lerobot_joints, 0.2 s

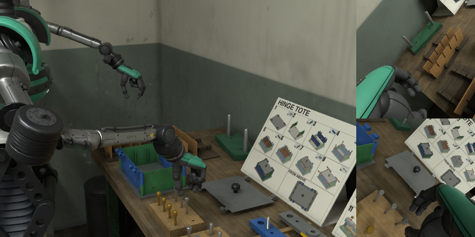R joints 33 65 -54 104 57 -42 12, 469 -255 103, 0 0 -100, 89 45 0, 27, tips 15 26 124, 23 68 126, 6 68 126, -10 40 66, -22 39 59. L joints 41 101 -62 111 93 -31 -3, 404 444 202, 0 0 -100, -97 22 0, 31, tips 15 -24 124, 23 -70 125, 6 -70 125, -10 -40 66, -21 -39 59. Torso joints 419. Base. Camera 208 -1320 664, 21 93 -31, 98 -22 0
{"right_j1.pos": 32.9, "right_j2.pos": 64.7, "right_j3.pos": -53.6, "right_j4.pos": 104.4, "right_j5.pos": 57.4, "right_j6.pos": -42.1, "right_j7.pos": 11.5, "right_grip.pos": 28, "right_thumb_x.pos": 14.7, "right_thumb_y.pos": 25.8, "right_thumb_z.pos": 124.3, "right_index_x.pos": 23.5, "right_index_y.pos": 67.8, "right_index_z.pos": 125.6, "right_middle_x.pos": 6.3, "right_middle_y.pos": 68.0, "right_middle_z.pos": 125.5, "right_ring_x.pos": -9.9, "right_ring_y.pos": 40.1, "right_ring_z.pos": 65.8, "right_little_x.pos": -21.7, "right_little_y.pos": 39.4, "right_little_z.pos": 59.3, "left_j1.pos": 41.4, "left_j2.pos": 101.2, "left_j3.pos": -62.3, "left_j4.pos": 110.5, "left_j5.pos": 92.8, "left_j6.pos": -30.8, "left_j7.pos": -2.9, "left_grip.pos": 32, "left_thumb_x.pos": 14.7, "left_thumb_y.pos": -23.8, "left_thumb_z.pos": 124.4, "left_index_x.pos": 23.5, "left_index_y.pos": -69.7, "left_index_z.pos": 125.3, "left_middle_x.pos": 5.8, "left_middle_y.pos": -69.8, "left_middle_z.pos": 125.4, "left_ring_x.pos": -9.7, "left_ring_y.pos": -40.1, "left_ring_z.pos": 65.9, "left_little_x.pos": -21.3, "left_little_y.pos": -38.6, "left_little_z.pos": 59.0, "t1.pos": 418.6, "forward.pos": 0.0, "left.pos": 0.0, "turn_left.pos": 0.0}

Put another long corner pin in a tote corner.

{"right_j1.pos": 32.3, "right_j2.pos": 63.7, "right_j3.pos": -54.0, "right_j4.pos": 103.2, "right_j5.pos": 56.5, "right_j6.pos": -41.3, "right_j7.pos": 11.3, "right_grip.pos": 28, "right_thumb_x.pos": 14.9, "right_thumb_y.pos": 26.1, "right_thumb_z.pos": 124.3, "right_index_x.pos": 23.5, "right_index_y.pos": 67.4, "right_index_z.pos": 125.6, "right_middle_x.pos": 6.3, "right_middle_y.pos": 67.5, "right_middle_z.pos": 125.5, "right_ring_x.pos": -9.9, "right_ring_y.pos": 40.1, "right_ring_z.pos": 66.1, "right_little_x.pos": -21.1, "right_little_y.pos": 39.1, "right_little_z.pos": 59.4, "left_j1.pos": 41.4, "left_j2.pos": 101.2, "left_j3.pos": -62.3, "left_j4.pos": 110.5, "left_j5.pos": 92.8, "left_j6.pos": -30.8, "left_j7.pos": -2.9, "left_grip.pos": 32, "left_thumb_x.pos": 14.8, "left_thumb_y.pos": -23.9, "left_thumb_z.pos": 124.4, "left_index_x.pos": 23.3, "left_index_y.pos": -69.2, "left_index_z.pos": 125.3, "left_middle_x.pos": 5.8, "left_middle_y.pos": -69.8, "left_middle_z.pos": 125.4, "left_ring_x.pos": -9.8, "left_ring_y.pos": -40.6, "left_ring_z.pos": 65.7, "left_little_x.pos": -21.1, "left_little_y.pos": -38.6, "left_little_z.pos": 59.1, "t1.pos": 418.6, "forward.pos": 0.0, "left.pos": 0.0, "turn_left.pos": 0.0}
